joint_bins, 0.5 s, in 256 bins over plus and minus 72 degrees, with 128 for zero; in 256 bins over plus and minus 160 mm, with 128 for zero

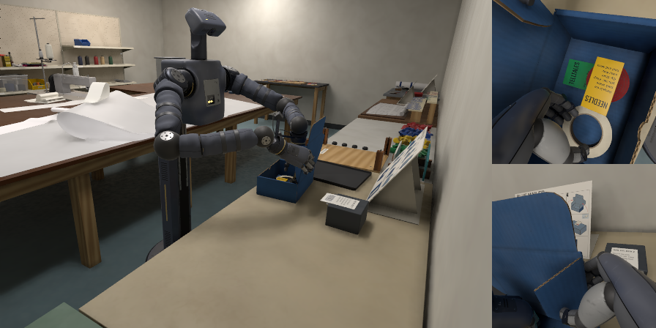R joints 44 48 -50 99 70 -39 52, 594 -123 958, 0 74 -67, 100 1 0, 32, tips 14 18 124, 21 66 126, 4 63 126, -13 68 121, -28 67 109. L joints 67 14 -82 79 65 -83 29, 502 13 845, -43 30 -85, -70 48 53, 46, tips 15 -17 124, 21 -77 125, 4 -78 125, -13 -78 122, -28 -80 109. Torso joints 709. Base. Camera 890 -1236 1347, -41 85 -34, 90 44 3

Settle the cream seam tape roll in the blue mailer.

128 126 128 128 125 127 130 61 128 128 128 128 121 128 129 126 128 128 123 128 128 122 128 128 128 128 128 128 128 128 154 128 128 128 127 127 128 128 129 128 128 128 128 128 128 128 128 128 128 128
